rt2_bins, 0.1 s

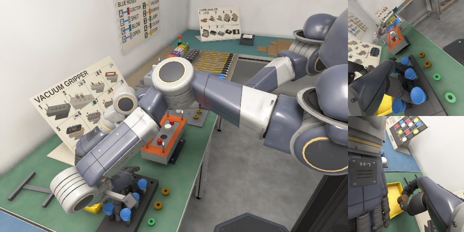R 604 253 902, 3 3 -100, 67 74 5, 18, tips 15 30 124, 23 62 125, 6 63 125, -10 43 56, -22 42 51. L 483 282 846, -3 -4 -100, -11 99 -3, 96, tips 17 1 125, 20 -91 126, 5 -153 102, -18 -145 97, -38 -123 85. Base. Camera 210 572 1411, 32 -75 -57, -92 -40 0

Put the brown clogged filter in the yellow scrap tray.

0 128 129 121 128 128 128 247 128 127 128 128 129 128 128 128 128 128 128 128 128 128 128 128 128 128 128 128 128 8 128 128 128 128 128 128 128 128 128 128 128 128 128 128 128 128 128 128
